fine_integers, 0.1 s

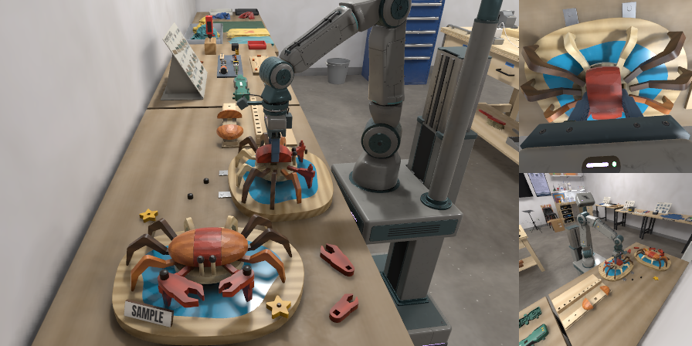R 421 98 98, 1 0 -100, -6 -100 0, 51. Base. Camera 594 1050 593, -12 -86 -50, -99 14 0
42128,9800,9754,31396,-867,118,5091,0,0,0

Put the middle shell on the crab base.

42120,9710,9445,31398,-860,81,4090,-4,0,-2
